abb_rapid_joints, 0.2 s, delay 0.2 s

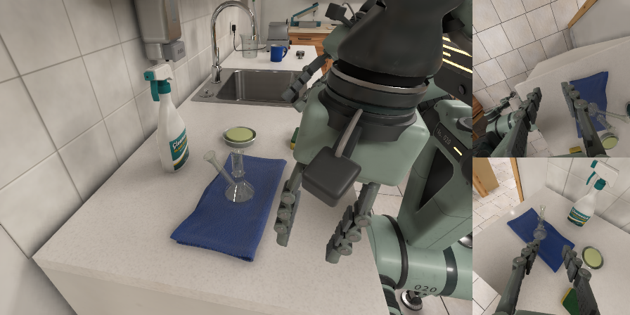R joints 155 11 -111 94 -62 56 55, 521 123 1125, 64 30 -71, 42 -91 0, 48. L joints -19 127 40 73 -58 107 -90, 499 451 1084, 10 -2 -100, 98 -15 10, 44. Torso joints 226. Camera 542 649 1320, 17 -81 -56, -98 -20 -2
T_ROB_R: MoveAbsJ [155.5,10.9,-111.2,93.8,-61.8,56.5,54.9], vmax, fine, tool0;
T_ROB_R: g_MoveTo 48.2;
T_ROB_L: MoveAbsJ [-19.2,127.2,39.6,73.3,-58.3,106.7,-89.8], vmax, fine, tool0;
T_ROB_L: g_MoveTo 44.0;
Set_torso [226.3];

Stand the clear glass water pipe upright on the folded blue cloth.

Stop;
